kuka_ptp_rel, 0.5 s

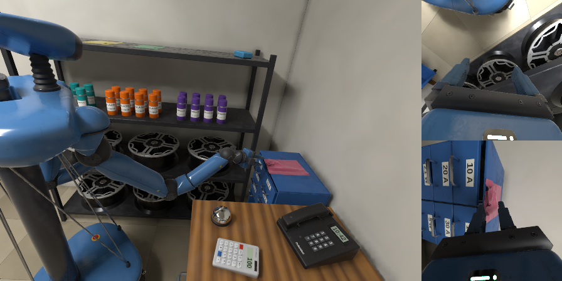R joints 23 41 82 1 -52 81, 783 -512 931, 88 -36 -32, 35 0 94, 30. L joints -1 -25 134 0 -101 1, 302 212 609, 14 0 -99, 0 100 0, 94. Torso joints 444. Camera -105 -918 1513, 67 58 -47, 69 -72 9

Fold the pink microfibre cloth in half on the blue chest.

R: PTP_REL {A1 -5.25, A2 -2.06, A3 -2.55, A4 -17.96, A5 7.79, A6 -43.98}
